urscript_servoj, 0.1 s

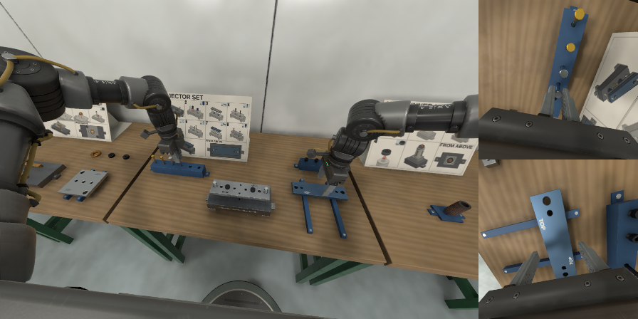R joints 109 34 -124 105 -64 9 -109, 519 -283 72, 0 0 -100, 100 -5 0, 76. L joints 109 31 -126 87 -65 18 52, 583 306 92, 0 0 -100, 100 -6 0, 13. Torso joints 730. Base. Camera 131 7 577, 69 6 -72, 9 -100 0
servoj([1.8975, 0.5993, -2.1688, 1.8262, -1.1125, 0.1599, -1.9087]) # right
rq_move(79) # right
servoj([1.9058, 0.5378, -2.1973, 1.5232, -1.1322, 0.3095, 0.9076]) # left
rq_move(224) # left
set_torso([0.730])
set_base([0.000, 0.000, 0.0000])

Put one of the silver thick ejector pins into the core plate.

servoj([1.9101, 0.5364, -2.1951, 1.5234, -1.1361, 0.3128, 0.9088]) # left
rq_move(227) # left
